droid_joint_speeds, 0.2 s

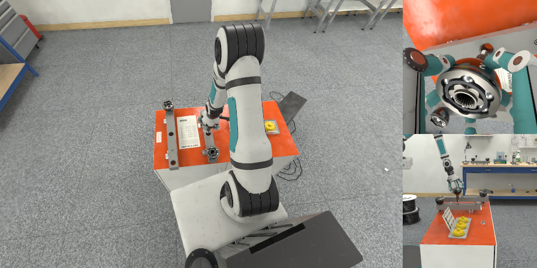R joints 11 43 121 -3 -3 -105, 555 -94 213, 32 -6 -95, -11 99 -10, 73, tips 0 -44 146, 41 -14 147, 26 36 146, -26 38 147, -46 -15 146. Torso joints 870. Base. Camera 9 162 1062, 49 -18 -85, -35 -94 0

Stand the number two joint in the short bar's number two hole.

[0.01, 0.15, -0.06, 0.04, -0.07, -0.05, 0.63, 0.000, 0.000, 0.000, 0.000, 0.000, 0.000, 0.000, 0.000, 0.000, 0.000, 0.000, 0.000, 0.000, 0.000, 0.000, 0.000, 0.000, 0.000, 0.00]
